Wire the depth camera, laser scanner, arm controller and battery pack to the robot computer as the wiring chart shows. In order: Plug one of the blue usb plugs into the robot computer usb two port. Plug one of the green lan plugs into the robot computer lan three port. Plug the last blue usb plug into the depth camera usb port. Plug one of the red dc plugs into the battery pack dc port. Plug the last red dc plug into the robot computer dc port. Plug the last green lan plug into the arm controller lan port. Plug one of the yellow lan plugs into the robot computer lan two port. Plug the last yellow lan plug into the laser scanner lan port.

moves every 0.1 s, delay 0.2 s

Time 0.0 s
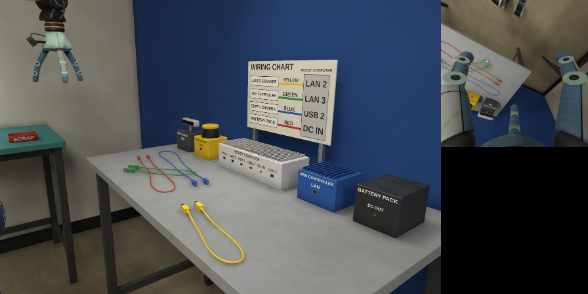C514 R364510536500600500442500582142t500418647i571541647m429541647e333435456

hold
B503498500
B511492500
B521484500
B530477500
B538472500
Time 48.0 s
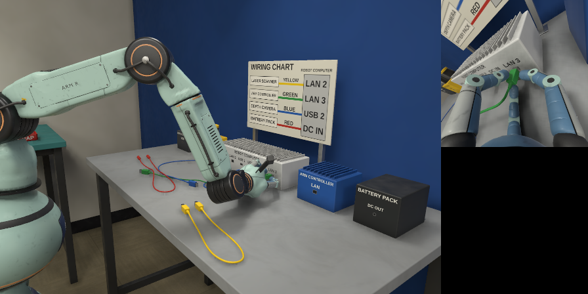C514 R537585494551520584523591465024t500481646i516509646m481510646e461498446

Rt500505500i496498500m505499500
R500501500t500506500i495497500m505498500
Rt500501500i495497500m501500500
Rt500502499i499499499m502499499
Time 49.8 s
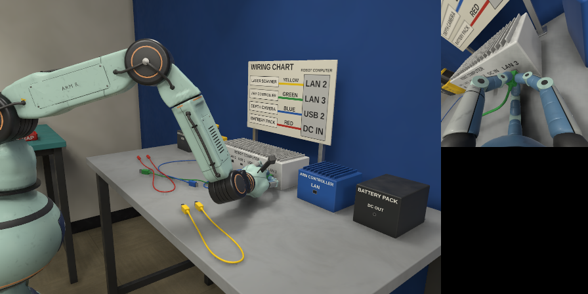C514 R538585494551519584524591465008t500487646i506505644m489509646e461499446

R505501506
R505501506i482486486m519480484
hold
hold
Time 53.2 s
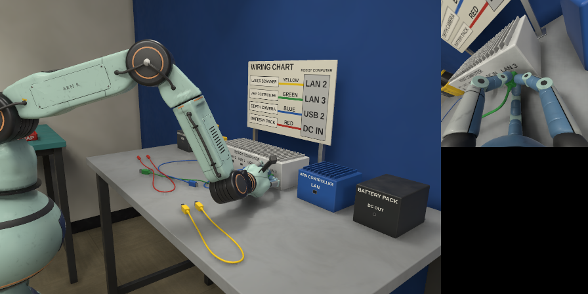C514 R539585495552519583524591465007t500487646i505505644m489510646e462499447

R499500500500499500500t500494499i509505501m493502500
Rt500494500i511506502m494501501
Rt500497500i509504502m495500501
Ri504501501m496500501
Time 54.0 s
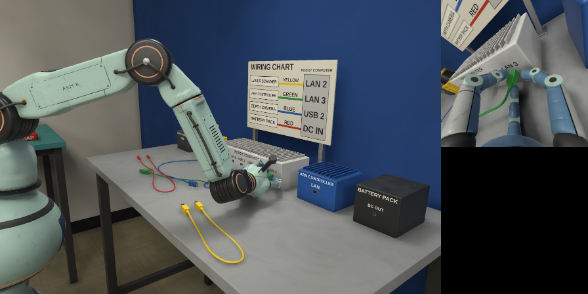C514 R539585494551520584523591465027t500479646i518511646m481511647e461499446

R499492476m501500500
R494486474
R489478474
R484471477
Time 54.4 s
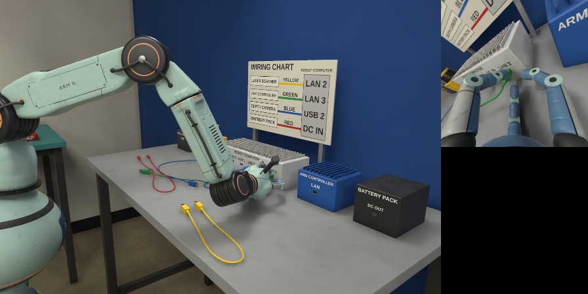C514 R539583485551520584524590465028t500479646i518511646m480511647e461498441

R484472483
R487477488
R493486493
R498495498
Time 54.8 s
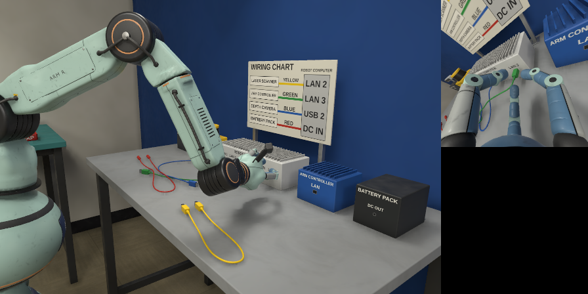C514 R532571476551520584524590465027t500479646i518511646m481511647e456487436

hold
hold
B499499500
B498495500
B495488500
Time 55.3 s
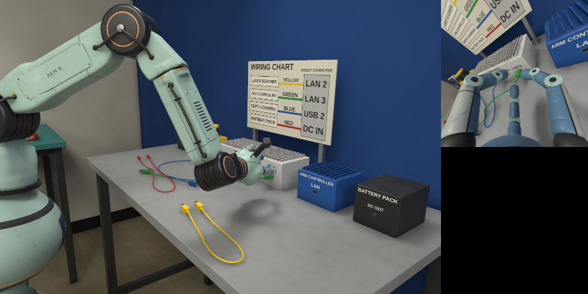C514 R531569474551520584524591465027t500479646i518511646m481511647e454483435

B492481500
B489475500
B487471500
B486469500
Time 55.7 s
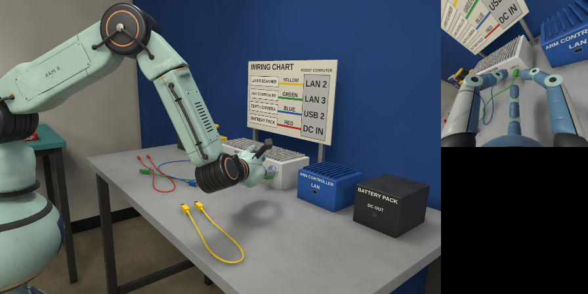C514 R532569470551520584524590465027t500479646i518511646m481511647e455483430

B486467500
B486466500
B486467500
B487469500
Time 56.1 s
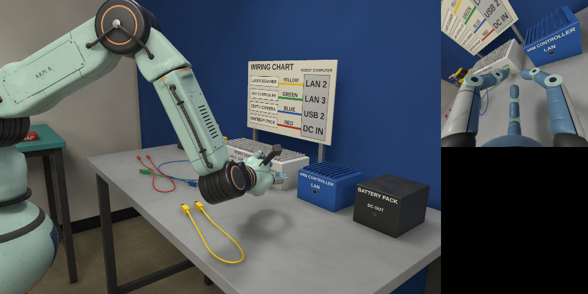C514 R535569455551520584524591465027t500479646i518511646m481511647e458483415

B488472500
B490477500
B492483500
B495490500
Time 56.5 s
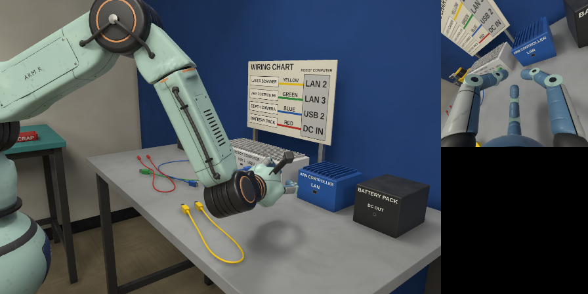C514 R538569440551519584524591465027t500479646i518511646m481511647e462483401

hold
hold
hold
hold
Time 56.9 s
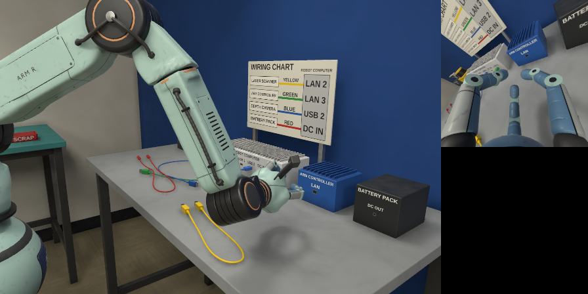C514 R539569434551519584524591465027t500479646i518511646m481511647e463483395

hold
hold
hold
R497497504495503503500
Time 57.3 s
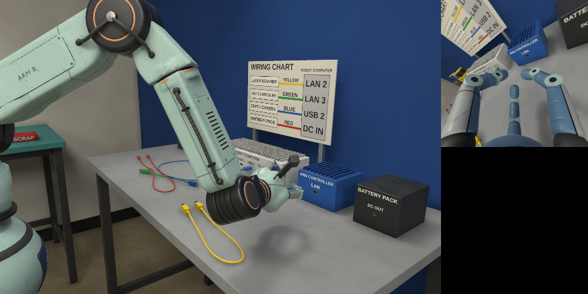C514 R539569435551519584524591465027t500479646i518511646m481511647e463483395

R493494508490506506500
R488492513487507507500
R484492516485508508500
R482492519485507508500
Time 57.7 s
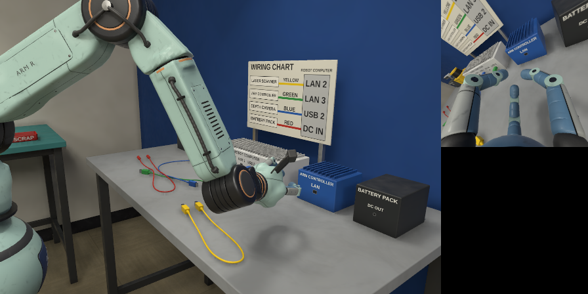C514 R538568437553528580518589457027t500479646i518511646m481511647e459477398

R480493523484506508500
R476495526483506508500
R472496529483505508500
R470496533482504507500
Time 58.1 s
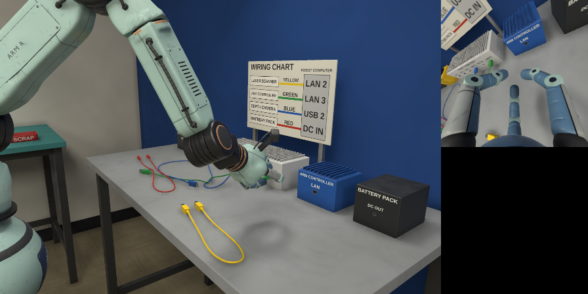C514 R530566444557550565503578437027t500479646i518510646m481511647e446462408

R469497536482503507500
R466500540482502506500
R464502541482501505500
R463503541483501505500
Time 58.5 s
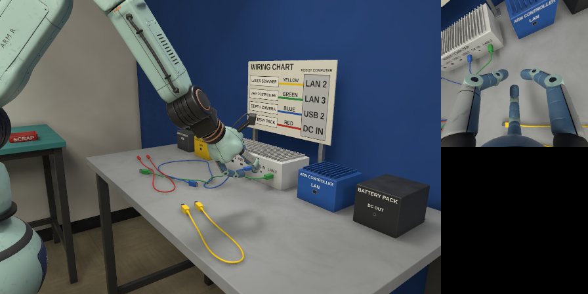C514 R517565458554571545491559419027t500479646i518510646m481511647e431451419

R463505541483501504500
R462508541483501504500
R462510542482501503500
R463510540482501502500
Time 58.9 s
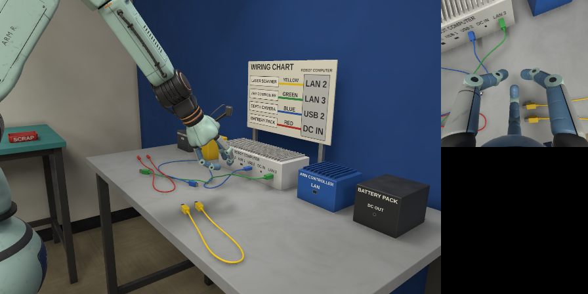C514 R501566475550583524486535407027t500479646i518510646m481511647e421449429

R465510538482503501500
R469510536482504500500
R471511535482505500500
R475512530483507499500
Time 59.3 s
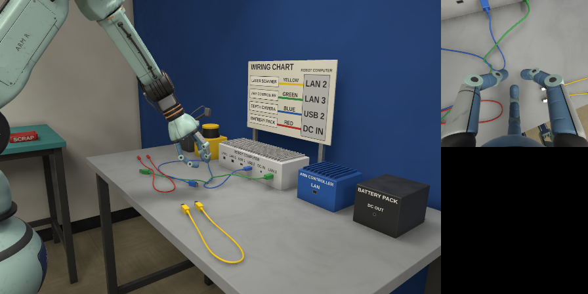C514 R485570492548588499483508402027t500479646i518510646m481511647e418453444

R479512525483509498500
R482511521484510497500
R485511517486511497500
R490510512488511497500
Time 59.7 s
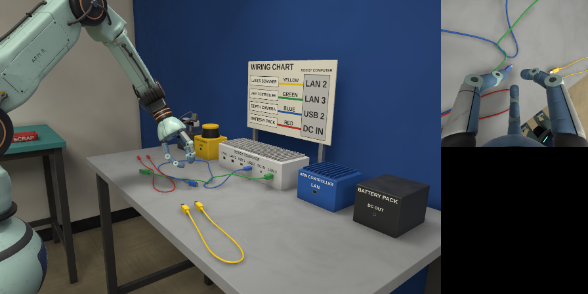C514 R473575505547583471473483405027t500479646i518510646m481511647e416466463

R494509508490509497500
R497506504493507498500
R498504502495506499500
R499502501
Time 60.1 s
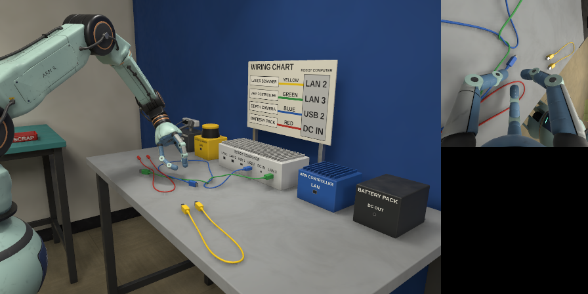C514 R468579510545574449457467416027t500479646i518510646m481511647e416482476

hold
hold
R504502497
R508505494
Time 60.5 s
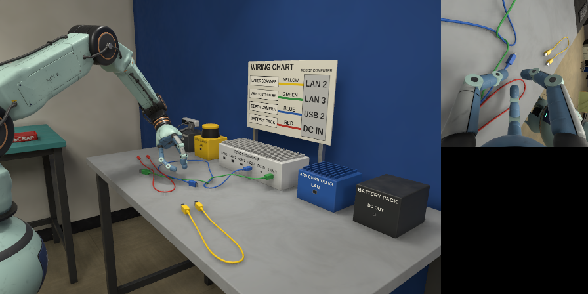C514 R468580511542571443453464420027t500479646i518510646m481511647e416486478

R512508491500499499500
R514511490
R514514490
R513515491500499500500
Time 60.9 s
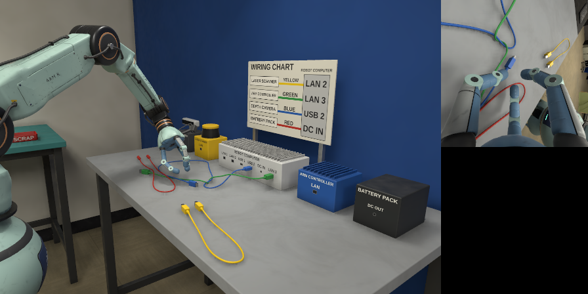C514 R471582508543571444453464419027t500479646i518510646m481511647e418487478

R510514492
R506512494501499500500
R504509496
R503506498
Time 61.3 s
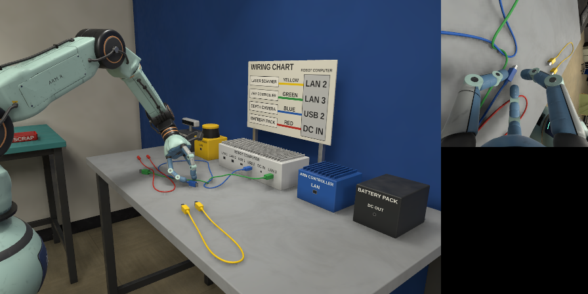C514 R476588504544570444454464419027t500479646i518510646m481511647e421489477

hold
Rt500498501
hold
R501502499499500500500t500497502
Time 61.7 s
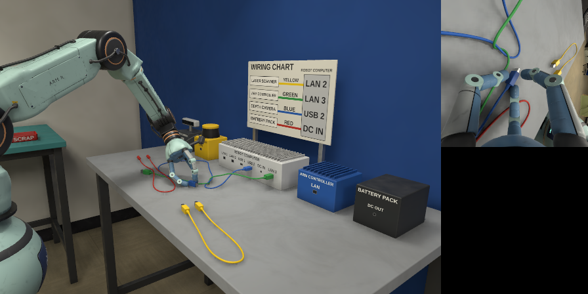C514 R477590503544571445454466418026t500481645i518510646m481511647e422490477

hold
Rt500496502
Rt500502501i497498500m504498500
Rt500503501
Rt500504501i497498501m505498500
Rt500504501i496498501m505497500
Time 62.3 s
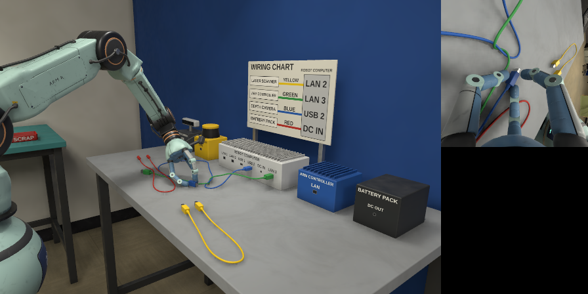C514 R478590504545571445454465418024t500481646i518510646m482510647e422490477

Rt500504500i496498500m504497500
Rt500505500i495497500m505497500
Rt500500499i495497500m500499500
Rt500499500i495497500m500499499
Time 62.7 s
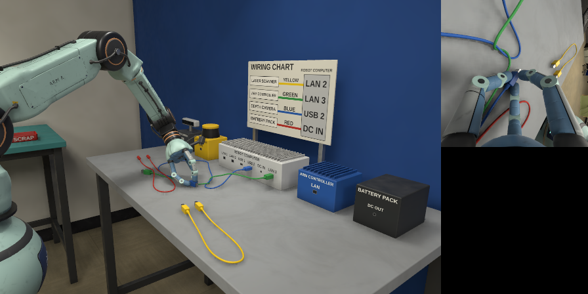C514 R478590503545571445454465418014t500487647i514508647m487508647e422490477

Ri495497500
Rt500505499i495498497m507495497
Rt500508497i492496495m510494496
R500501500
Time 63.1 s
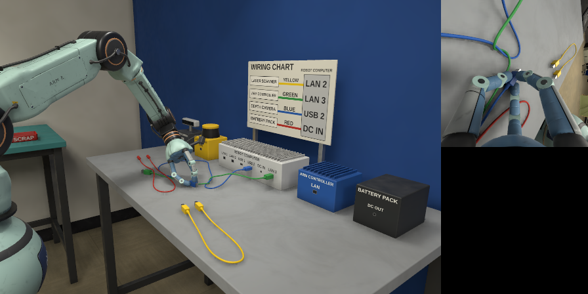C514 R478590503545570445454465418011t500486647i510505648m487508647e422490477

R499498499t500507497i491495495m510493495
R499493499t500508496i490495494m511492494
R500483500t500509495i491495494m512492493
R500475500
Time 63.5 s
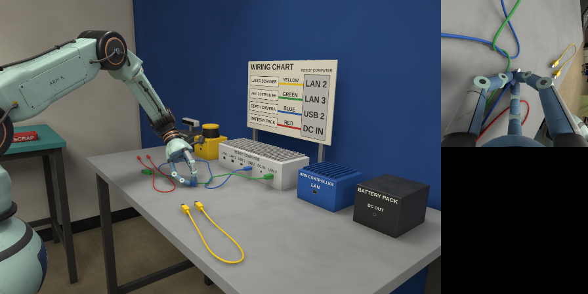C514 R478590503544570445454465418006t500488647i507504645m489508647e422490477

R500474499t500509496i494497497
R501476499
R501482500m510492494
R500488501
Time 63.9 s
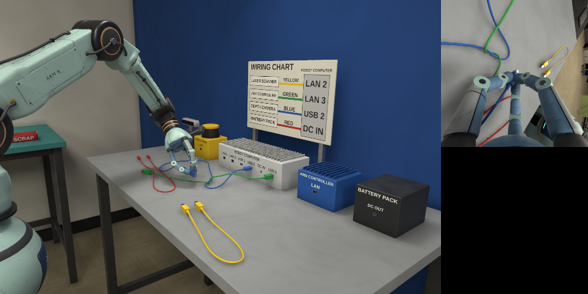C514 R478580503545571445454465418004t500488647i505503644m490508647e421484475

hold
R500499500
hold
hold
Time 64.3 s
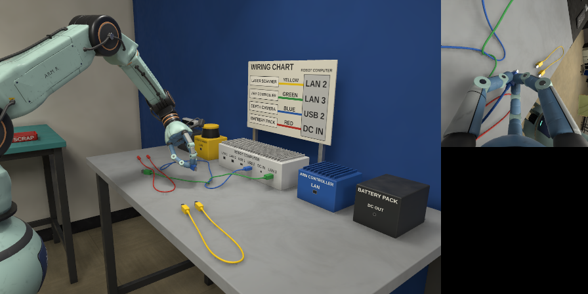C514 R478575503544571445454465418004t500488647i505503644m490508647e420481473

R499498503501498496500
R498495506501496492500
R495492511502493488500
R492491516504489484500
R489490523507486482500
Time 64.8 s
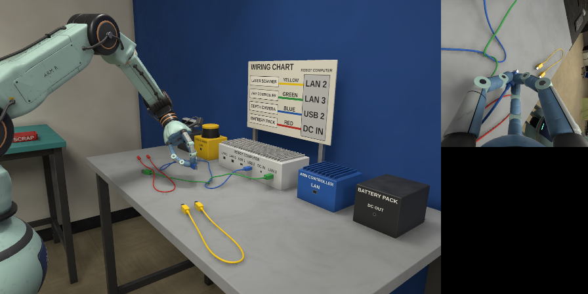C514 R478574504550568447454468417004t500488647i505503644m490508647e419480473

R487490530509484481500
R484492535512483482500
R483495539514482484500
R482497542516481487500
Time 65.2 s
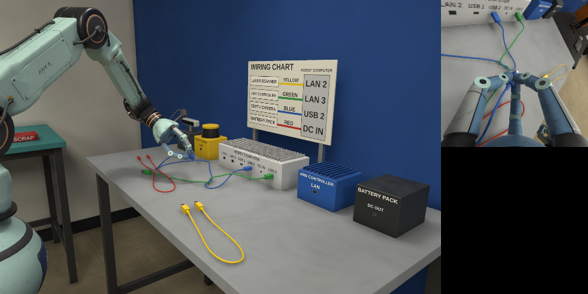C514 R474570515575556465466488407004t500489647i504503644m490509647e410476474

R482499545517481490500
R481500547518481492500
R480502550520481494500
R481505551520482498500
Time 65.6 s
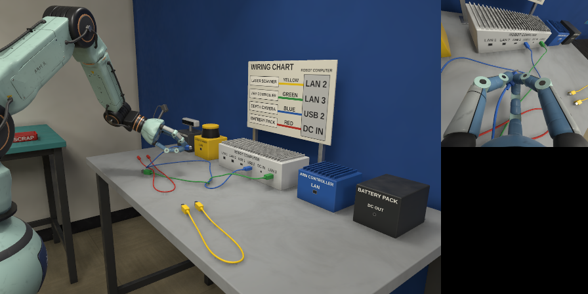C514 R466567534590543500493515401004t500489647i504503644m490509647e403476477

R483507552520482500500
R485509551520482501500m509490494
R485510552521481503500m510491494
R485511553520481505500
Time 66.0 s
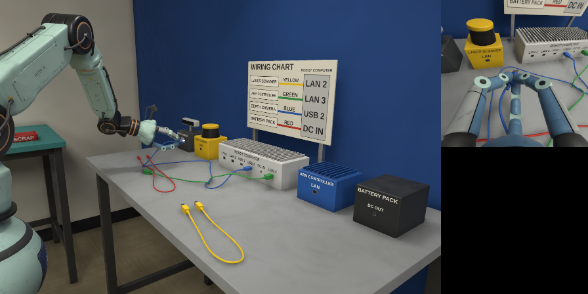C514 R458569557587533536520543412004t500489647i504503644m490509647e400480481

R486512555520482507500
R488515555519481509500
R491517551518481509500
R495516542516483509500
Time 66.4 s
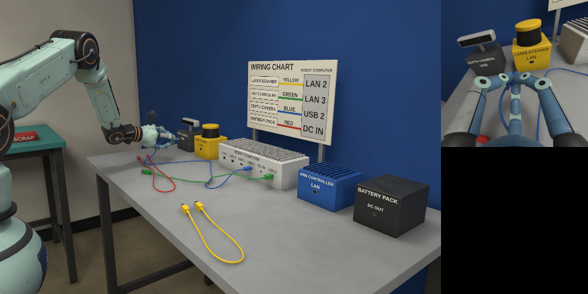C514 R450573582572523566536569437004t500489647i504503644m491509647e401491486

R499514533513485509500
R502511524509488507500
R504509515506491505500
R505506509504494503500
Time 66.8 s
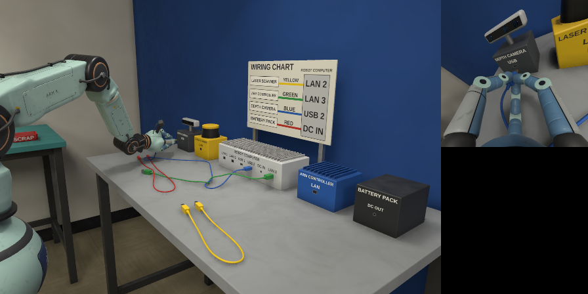C514 R446580602550514585537586464004t500489647i504503644m491509647e405507490

R504503505502497502500
R503501502
R502500500500499500500
hold
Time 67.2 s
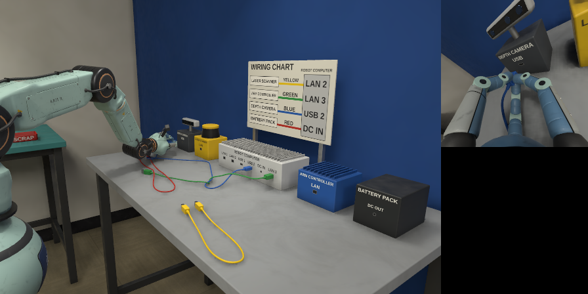C514 R447583607541512590535590472004t500489647i504503644m491509647e408513491

hold
R502501503501501500500
R504503505501502500500
R506504505500502500500
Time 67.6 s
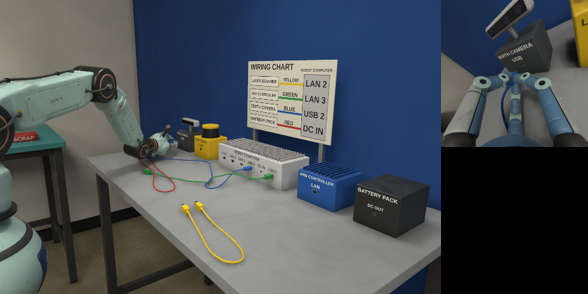C514 R447583607540512591535590473004t500489647i504503644m491509647e409513491

R507503505500502499500
R507502506500503499500
R506502506500503500500
R505501504
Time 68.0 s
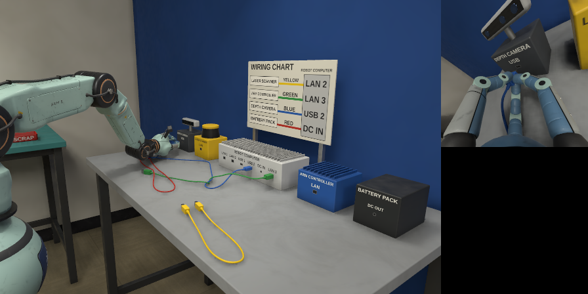C514 R450584609543511590535590472004t500489647i504503644m491509647e409517491

R504500502
R503500502
R503500503
hold
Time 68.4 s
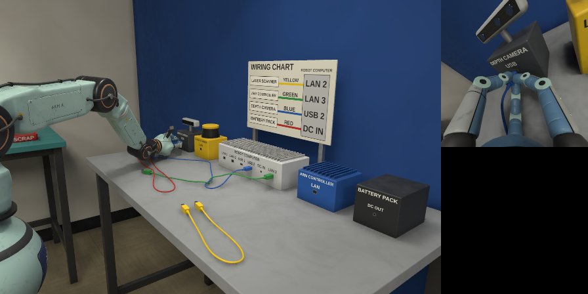C514 R452584611545511588534590471004t500489647i504502644m491509647e409520492

R503500502
R503501503
R503501503
hold
